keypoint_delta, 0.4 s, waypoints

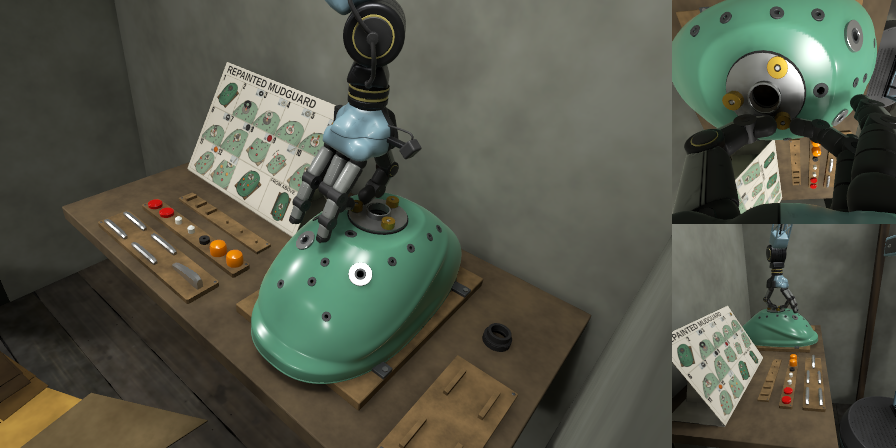R 63 417 666, 0 100 0, -76 0 -65, 15, tips 0 -21 158, 30 95 176, 0 17 160, -30 102 173. Base. Camera 626, 4 57 82, 100 -7 0

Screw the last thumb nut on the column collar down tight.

R500501500482501517521500482t500497500i500500500m500503500r500500501 B500500500
